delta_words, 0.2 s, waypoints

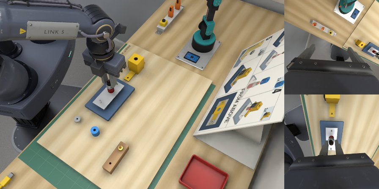R -116 599 443, 0 100 0, 89 0 -46, 21. L 59 438 787, 0 100 0, -19 0 -98, 110. Base. Camera 1459, -2 84 55, 100 2 0

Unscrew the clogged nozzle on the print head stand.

R left 1 cw 14 L right 0 tipaway 0 B500500500
